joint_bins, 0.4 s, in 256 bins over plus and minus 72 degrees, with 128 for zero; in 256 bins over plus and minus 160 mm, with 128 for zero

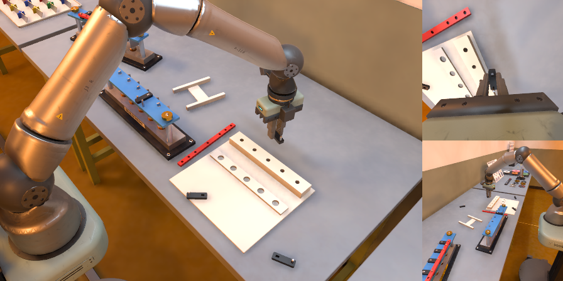R joints -5 45 -31 84 25 58 -107, 617 -152 85, 1 0 -100, 96 -26 1, 15. Torso joints 530. Camera 24 -570 782, 46 52 -72, 75 -66 -1

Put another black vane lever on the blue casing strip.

104 115 117 149 129 124 164 0 128
